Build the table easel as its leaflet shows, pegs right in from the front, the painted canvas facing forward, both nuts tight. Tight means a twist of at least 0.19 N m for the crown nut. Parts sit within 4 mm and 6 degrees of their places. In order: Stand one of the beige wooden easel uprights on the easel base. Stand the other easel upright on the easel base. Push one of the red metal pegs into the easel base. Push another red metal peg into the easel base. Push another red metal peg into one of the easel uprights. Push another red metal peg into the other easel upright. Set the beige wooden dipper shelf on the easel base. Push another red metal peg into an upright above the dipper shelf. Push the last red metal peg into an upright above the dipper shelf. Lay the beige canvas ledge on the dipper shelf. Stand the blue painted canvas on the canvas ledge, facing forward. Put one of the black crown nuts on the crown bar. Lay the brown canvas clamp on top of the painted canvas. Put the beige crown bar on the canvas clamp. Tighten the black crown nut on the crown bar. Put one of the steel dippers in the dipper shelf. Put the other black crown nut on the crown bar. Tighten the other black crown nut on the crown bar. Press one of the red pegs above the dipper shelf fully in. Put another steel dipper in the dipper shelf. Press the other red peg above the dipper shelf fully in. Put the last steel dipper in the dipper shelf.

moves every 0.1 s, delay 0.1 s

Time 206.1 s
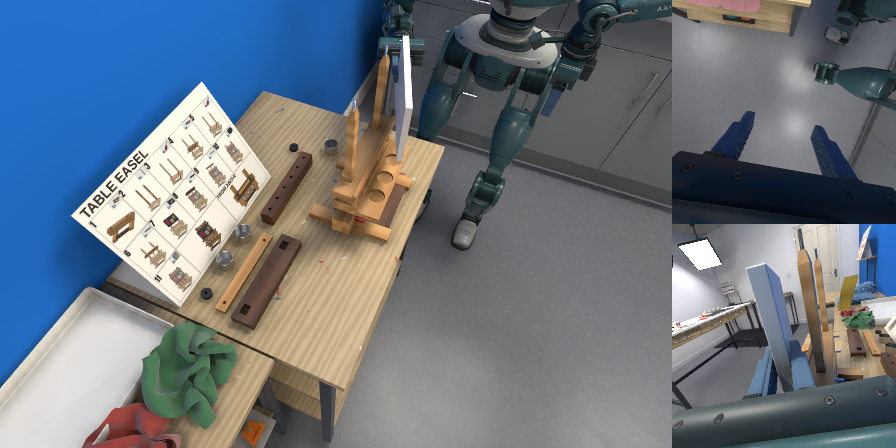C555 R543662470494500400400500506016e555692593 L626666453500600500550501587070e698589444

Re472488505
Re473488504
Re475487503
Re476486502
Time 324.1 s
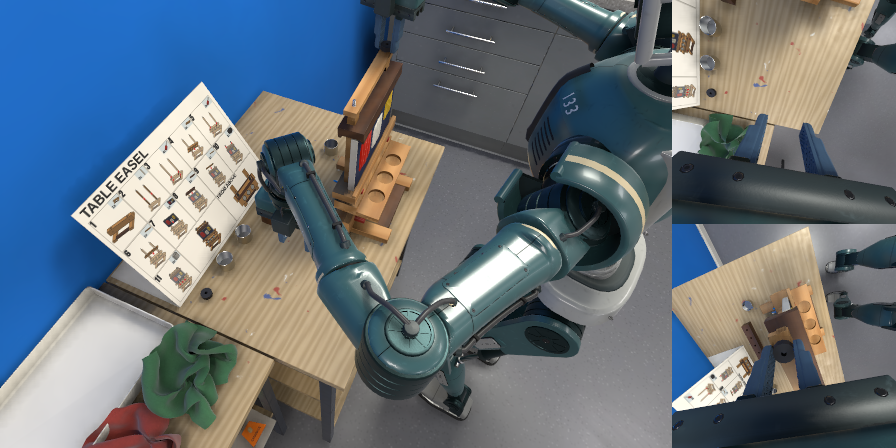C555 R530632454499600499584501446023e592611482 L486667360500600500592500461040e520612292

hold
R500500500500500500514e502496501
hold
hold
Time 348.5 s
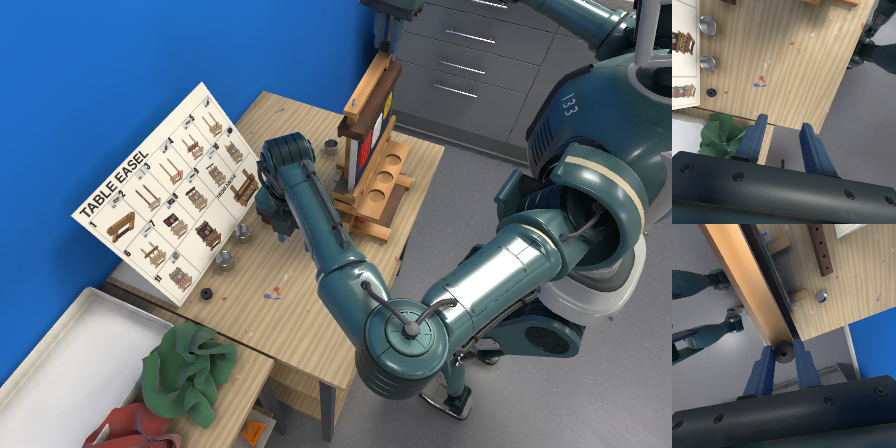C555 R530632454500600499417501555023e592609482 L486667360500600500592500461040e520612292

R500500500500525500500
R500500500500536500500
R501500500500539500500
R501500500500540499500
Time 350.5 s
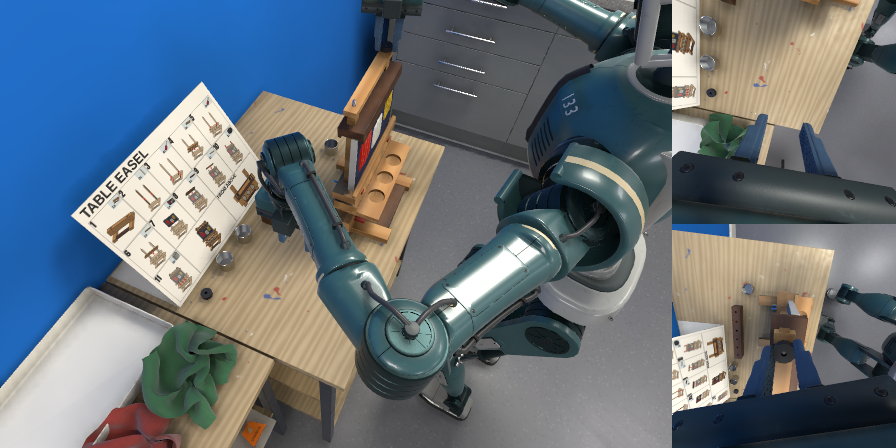C555 R529632454499600500599501484023e591610481 L486667360500600500592500461040e520612292

R500500500500531500500
R501500500500515500500
hold
R500500500
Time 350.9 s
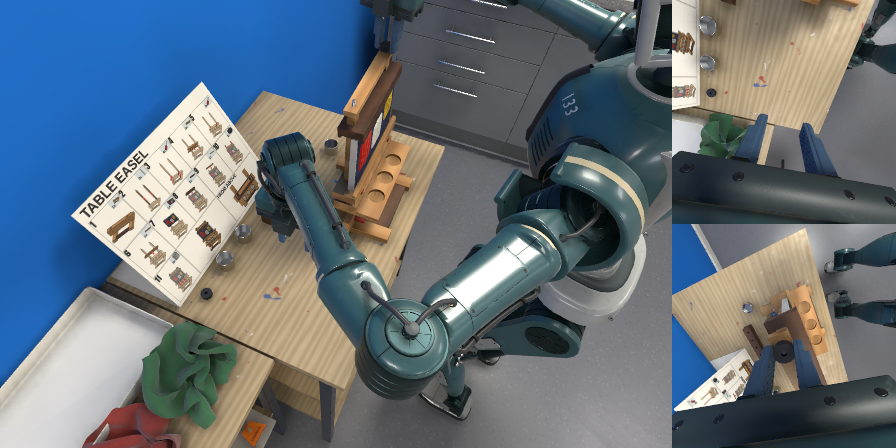C555 R529632455500600500583500445023e591610481 L486667360500600500592500461040e520612292

hold
R500500500500500500514
hold
hold
hold
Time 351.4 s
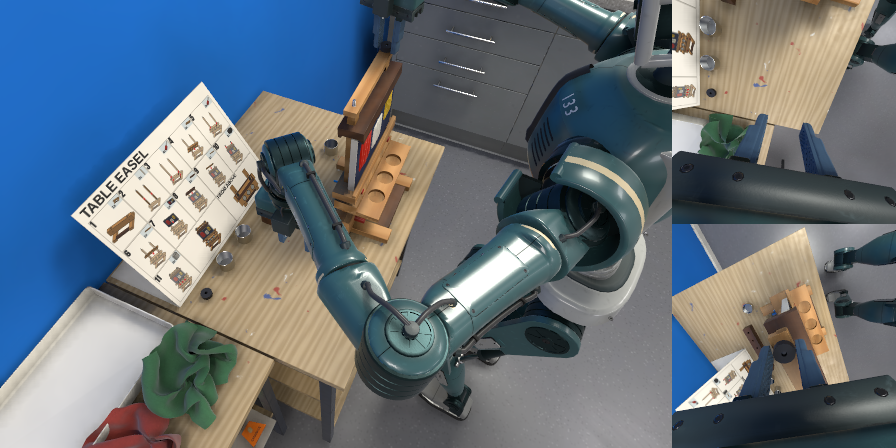C555 R529632455500600500583500444033e592610482 L486667360500600500592500461040e520612292

hold
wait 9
R500500500500493500500
R500500500500481500500
R500500500500472500500
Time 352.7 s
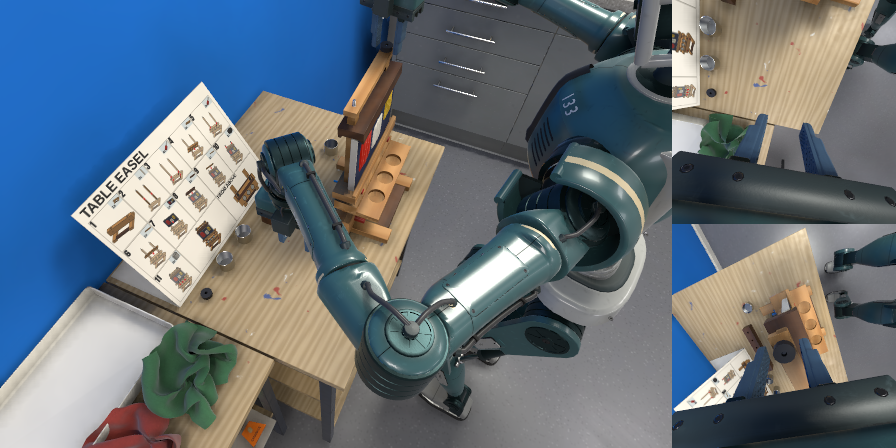C555 R529632455500600500585500448037e592610482 L486667360500600500592500461040e520612292

R500500500500469500500
R500500500500469500500
R500500500500469500500
R499500500500469500500
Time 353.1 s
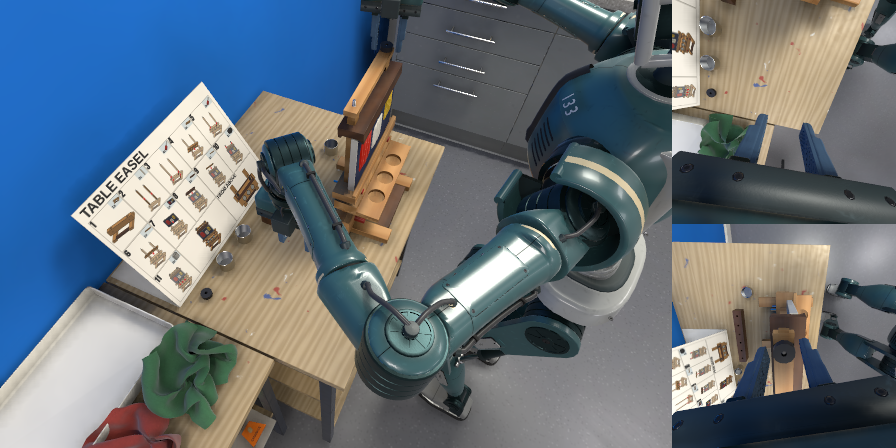C555 R529632454500600500599500489037e591610481 L486667360500600500592500461040e520612292

R499500500500469500500
R500500500500469500500
R500500500500470500500
R500500500500470500500
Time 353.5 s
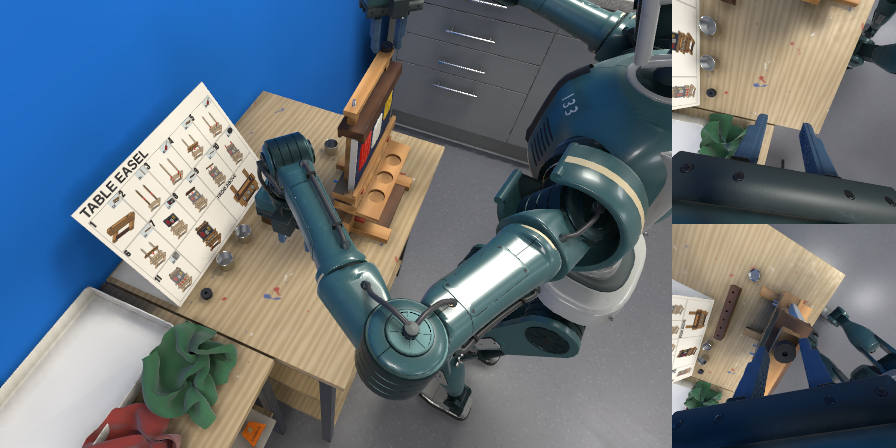C555 R529632454500600500594500535037e591610481 L486667360500600500592500461040e520612292

R500500500500469500500
R500500500500469500500
R500500500500469500500
R500500500500469500500
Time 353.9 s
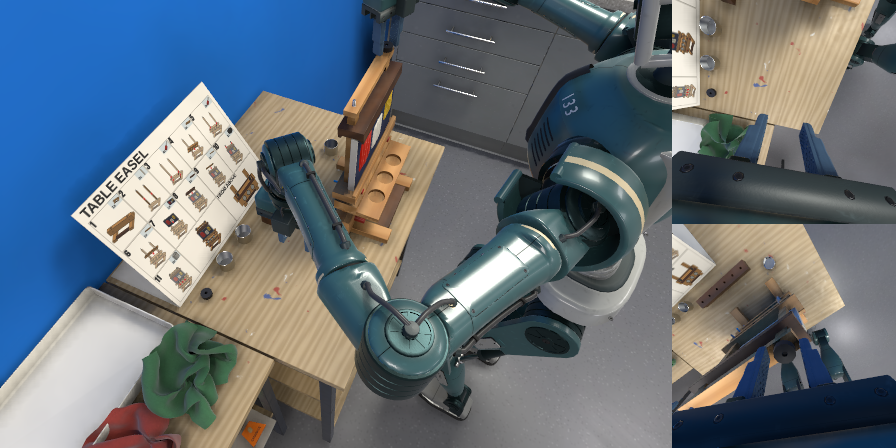C555 R529632454500600499568501573037e591610481 L486667360500600500592500461040e520612292

R500500500500469500500
R500500500500470500500
R500500500500470500500
R500500500500469500500
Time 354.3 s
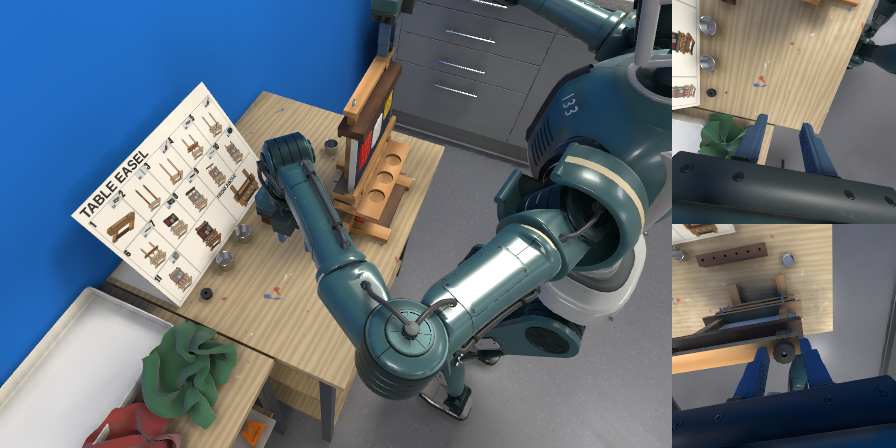C555 R529632454500600499523501597037e591610481 L486667360500600500592500461040e520612292

R500500501500469500500
R500500501500469500500
R500500500500469500500
R500500500500469500500
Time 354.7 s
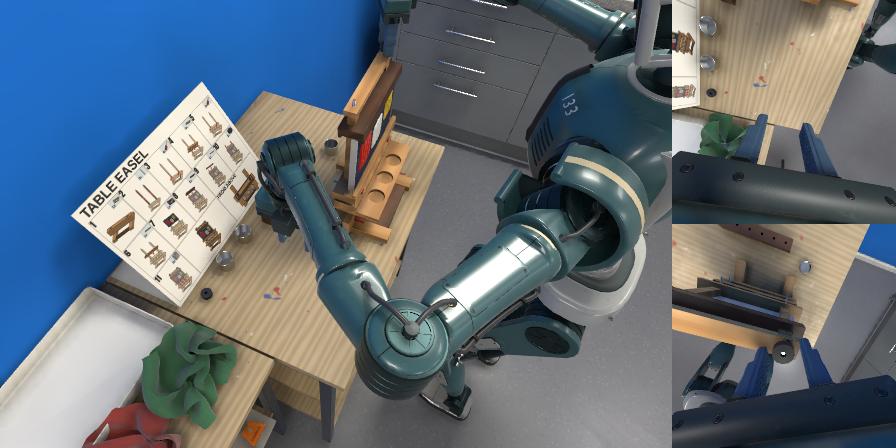C555 R529632454500600499482501598037e591610481 L486667360500600500592500461040e520612292

R500500500500469500500
R500500500500469500500
R501500499500470500500
R501500499500470500500
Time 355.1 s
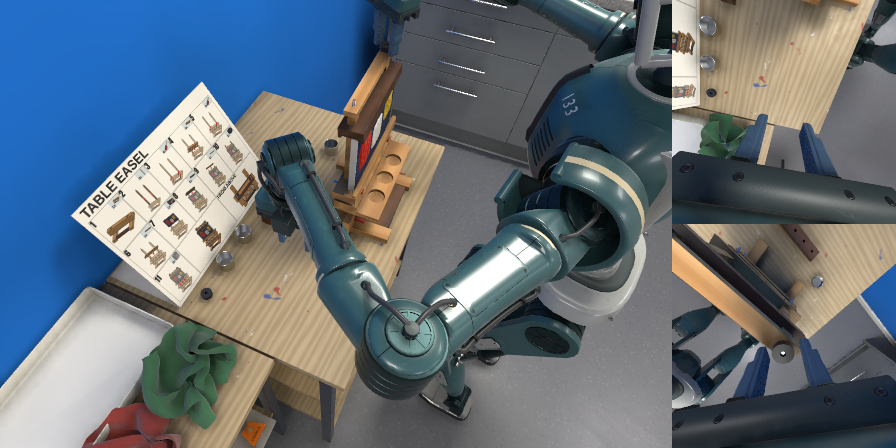C555 R529632454501600499440501580037e591610481 L486667360500600500592500461040e520612292

R500500500500476500500
R499500501500488500500
hold
hold
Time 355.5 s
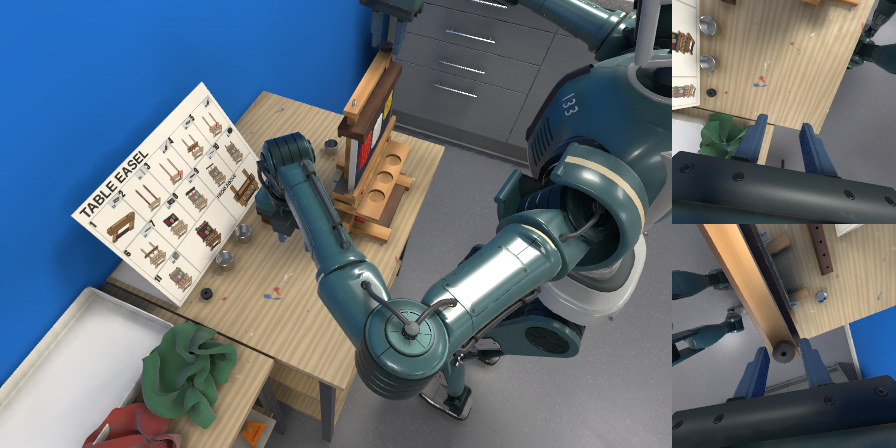C555 R530632454501600500417501555037e591610481 L486667360500600500592500461040e520612292

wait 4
R500500499500500500494
hold
R500500500
R500500501500500500494
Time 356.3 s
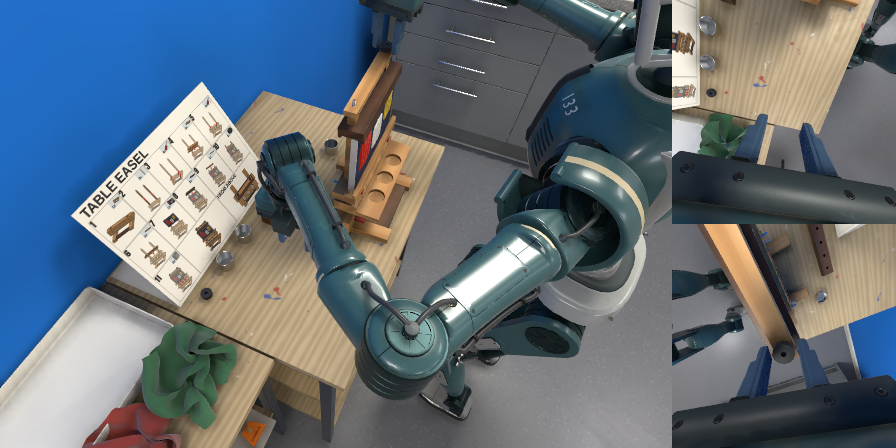C555 R529632454501600500417501556031e591610481 L486667360500600500592500461040e520612292

hold
R500500500500500500494
hold
hold
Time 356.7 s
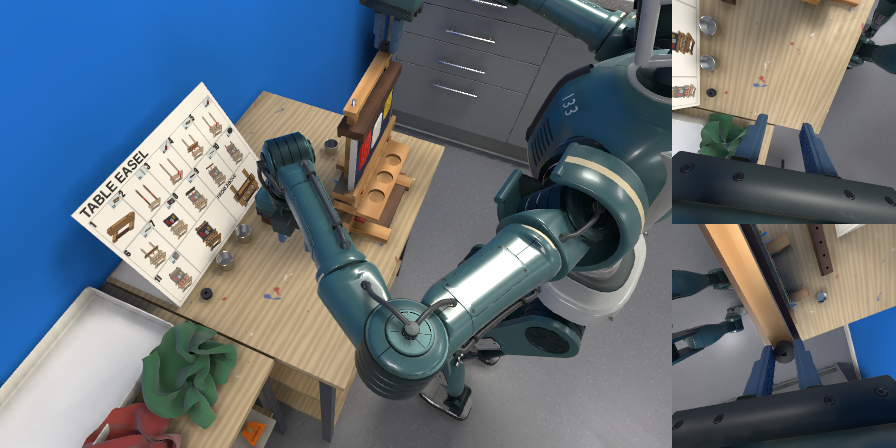C555 R529632454501600500417501556024e591610481 L486667360500600500592500461040e520612292

hold
R500500500500500500494
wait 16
R500500500500509500500
R500500500500525500500
R500500500500536500500
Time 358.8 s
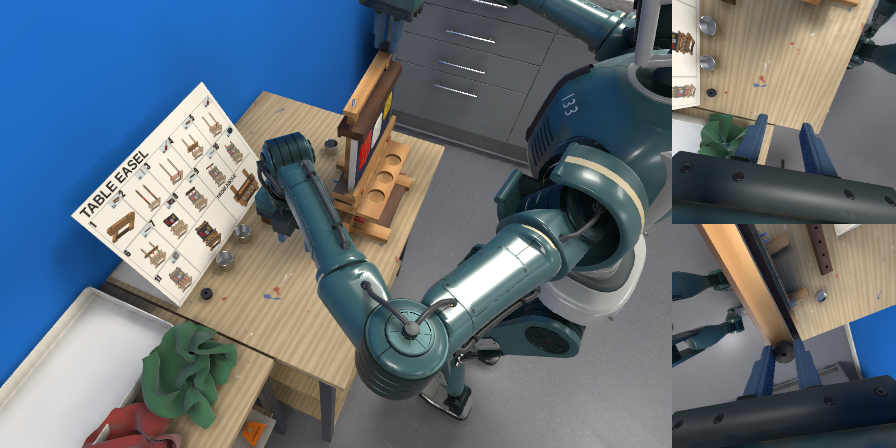C555 R529632454501600500420501560023e591610481 L486667360500600500592500461040e520612292

R500500500500540500500
R500500500500540500500
R500500500500540499500
R500500500500540499500
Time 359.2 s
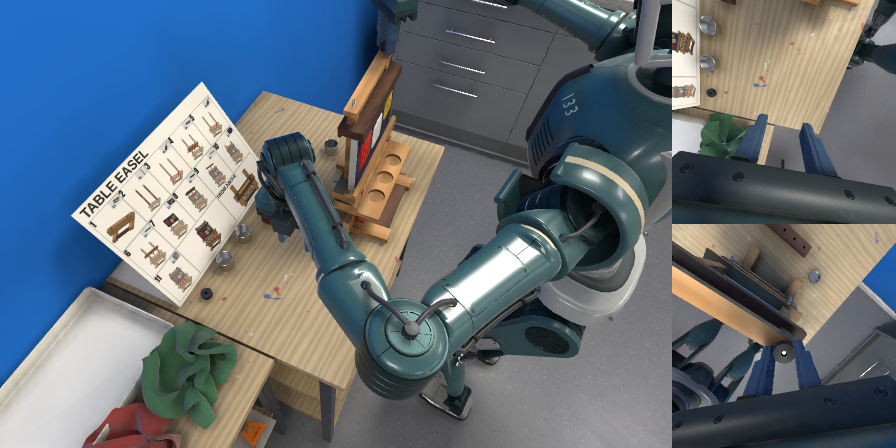C555 R529632454500600499471501596023e591610481 L486667360500600500592500461040e520612292

R500500500500539500500
R500500500500540500500
R500500500500540500500
R500500500500540500500
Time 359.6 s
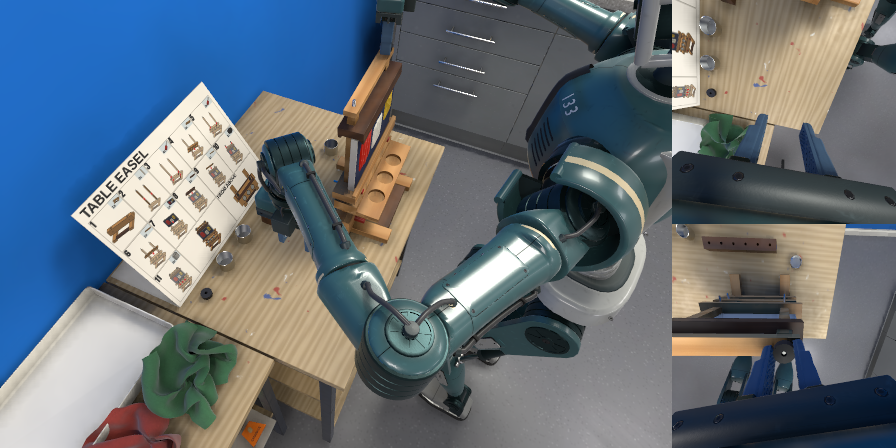C555 R529632454500600499523501597023e591610481 L486667360500600500592500461040e520612292

R501500500500540500500
R500500500500540499500
R500500500500540499500
R500500500500540499500
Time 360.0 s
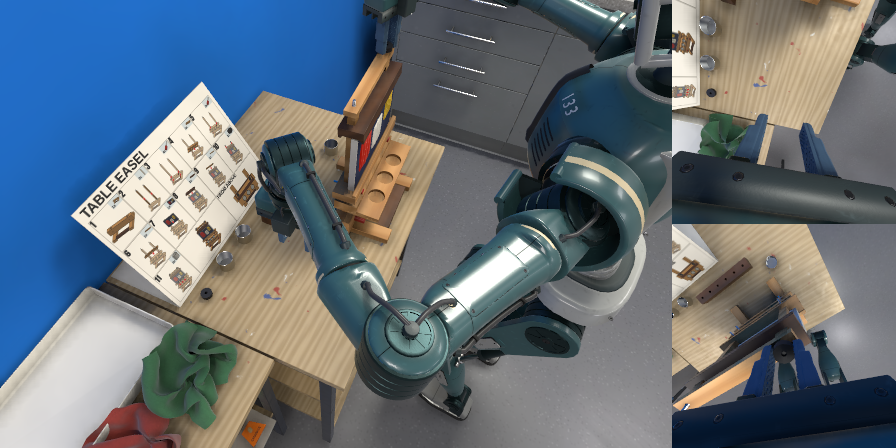C555 R529632454499600499574501567023e591611481 L486667360500600500592500461040e520612292

R500500500500539500500
R500500500501539500500
R500500500501540499500
R500500500500540499500
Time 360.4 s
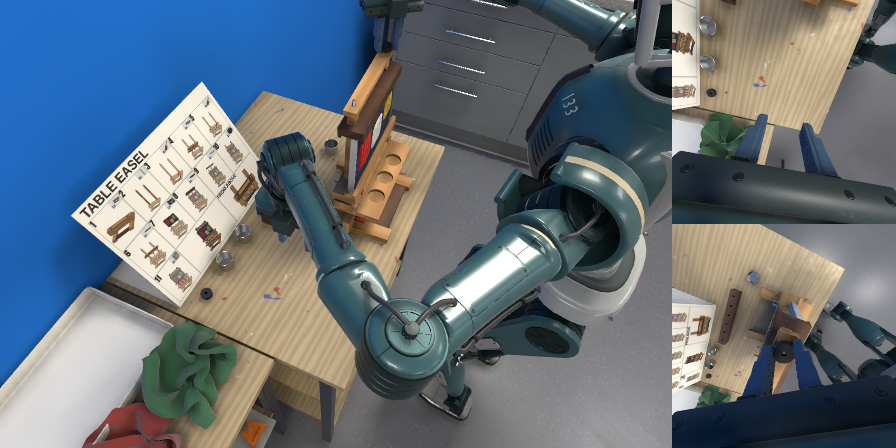C555 R529632454499600500600501507023e591610481 L486667360500600500592500461040e520612292

R500500500500540500500
R501500500500540500500
R501500500500531500500
R500500500500515500500
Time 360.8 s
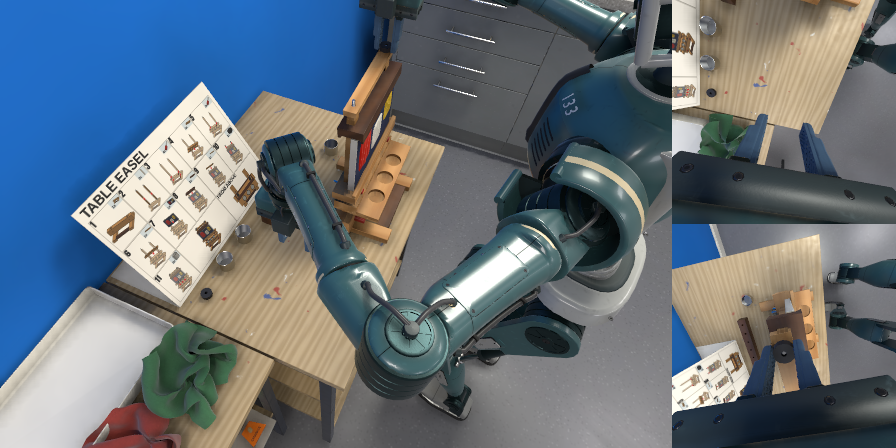C555 R529632455499600500590501456023e591611481 L486667360500600500592500461040e520612292

hold
hold
R500500500500500500515
R500500500500500500514
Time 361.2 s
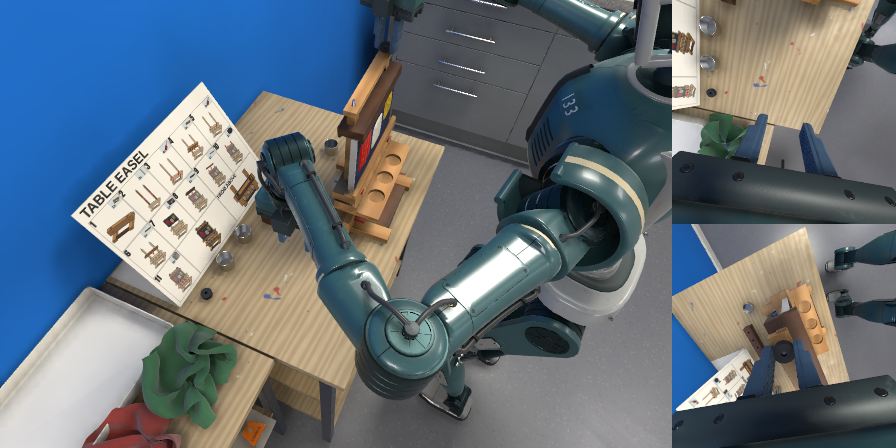C555 R529632455499600500583501444023e591611482 L486667360500600500592500461040e520612292

hold
hold
hold
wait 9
R500500500500493500500
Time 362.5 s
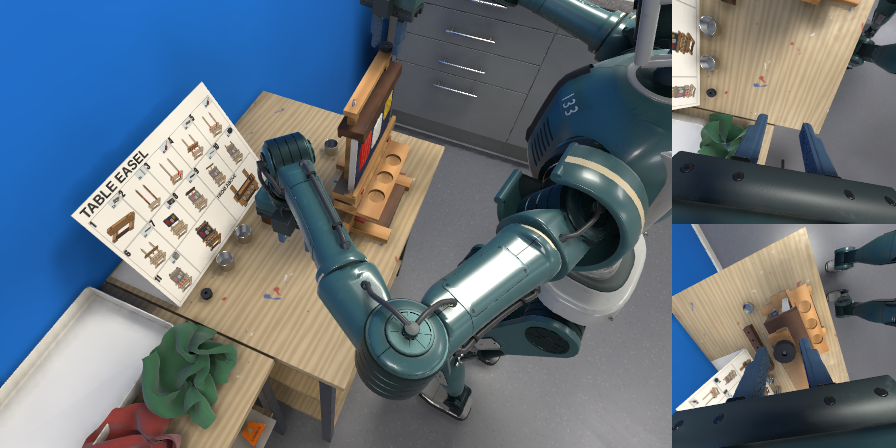C555 R529632455499600500583501444037e591611482 L486667360500600500592500461040e520612292

R500500500500481500500
R500500500500472500500
R500500500500469500500
R500500500500469500500
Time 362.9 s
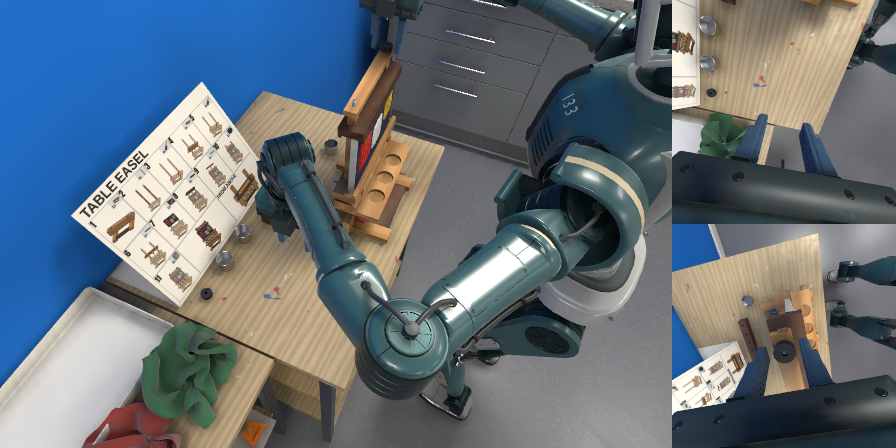C555 R529632455499600500594501466037e591611481 L486667360500600500592500461040e520612292

R500500500500469500500
R500500500500469500500
R500500500500470500500
R500500500500470500500
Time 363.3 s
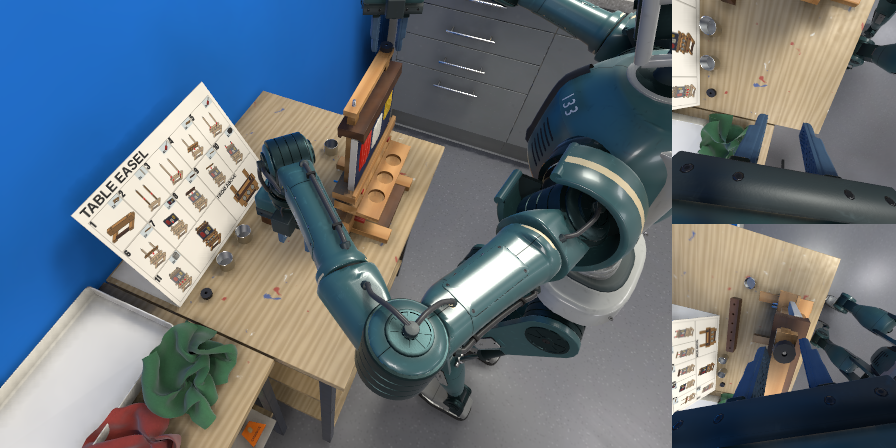C555 R529632454499600499598501518037e591611481 L486667360500600500592500461040e520612292

R500500500500469500500
R500500500500469500500
R500500500500469500500
R500500500500469500500
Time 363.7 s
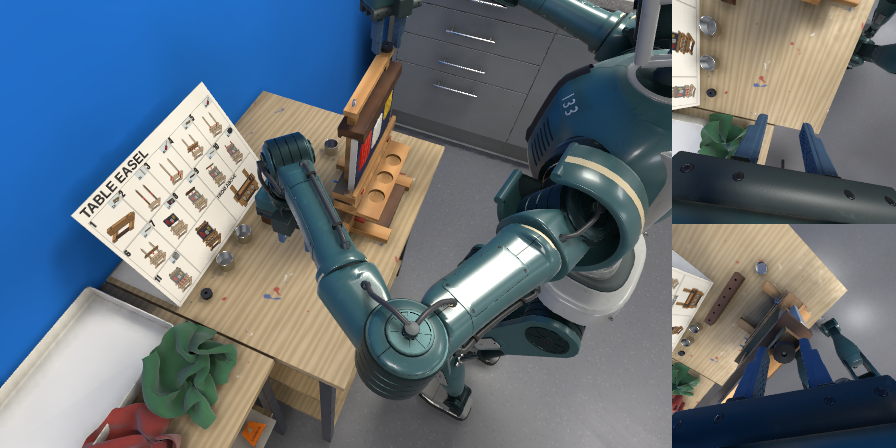C555 R529632454499600499583501555037e591611481 L486667360500600500592500461040e520612292

R500500500500469500500
R500500500500469500500
R500500500500469500500
R500500499500470500500
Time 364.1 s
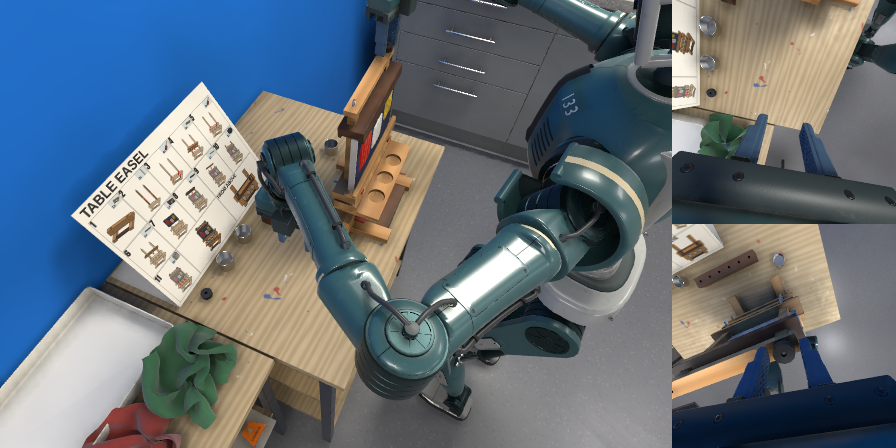C555 R529632454500600499549501587037e591611481 L486667360500600500592500461040e520612292

R500500499500470500500
R500500500500469500500
R500500501500469500500
R500500501500469500500
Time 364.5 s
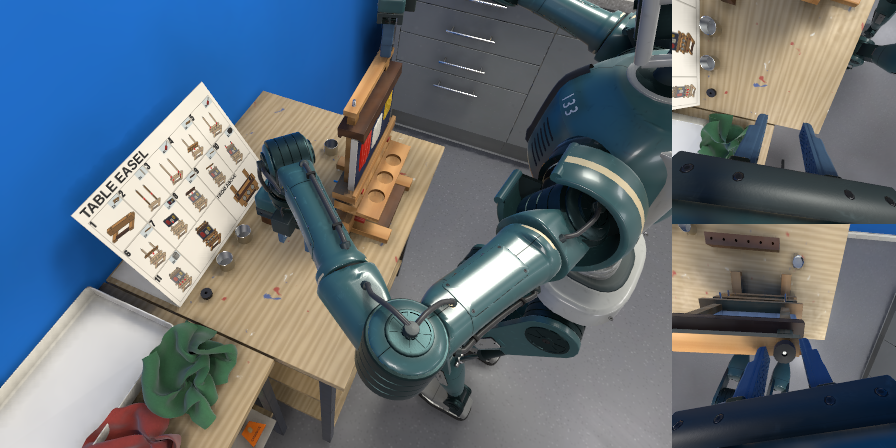C555 R529632454500600499505501600037e591611481 L486667360500600500592500461040e520612292

R500500500500469500500
R500500500500469500500
R500500500500469500500
R500500500500469500500
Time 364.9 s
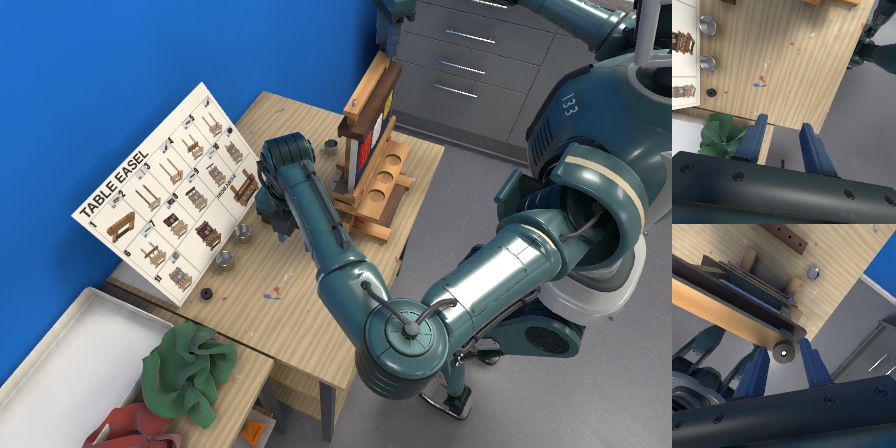C555 R529632454501600499460501591037e591610481 L486667360500600500592500461040e520612292

R500500500500470500500
R500500500500470500500
R500500500500476500500
R500500500500488500500
